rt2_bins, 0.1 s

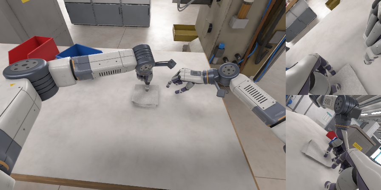R 599 -96 33, 9 52 -85, 15 83 53, 22, tips 15 21 124, 15 72 126, 7 44 74, -10 40 66, -21 39 59. L 620 24 19, -12 0 -99, -99 1 12, 11, tips 15 -28 124, 15 -66 125, 7 -43 73, -10 -40 62, -21 -39 56. Base. Camera 129 6 488, 68 5 -73, 8 -100 0

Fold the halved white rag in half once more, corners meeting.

0 128 128 128 128 128 128 198 128 128 128 128 128 128 128 128 128 128 128 128 128 128 128 128 128 128 128 128 128 218 128 127 128 128 129 128 128 128 128 128 128 128 128 128 128 128 128 128
